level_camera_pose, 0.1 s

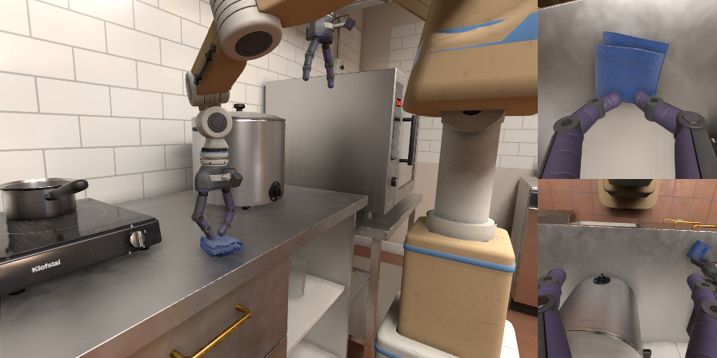R 131 -137 805, 0 100 0, -58 0 -82, 126, tips 0 -74 146, 0 74 147. L -115 219 622, 0 100 0, -69 0 -73, 12, tips 0 14 146, 0 -14 146. Camera 1159, 0 16 99, 100 -1 0
R533466451500600500442500418126t500500500i500500500 L471555405500600500431500427012t500500500i500500500

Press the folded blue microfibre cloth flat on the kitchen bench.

L471558405500600501431500427012i500499500
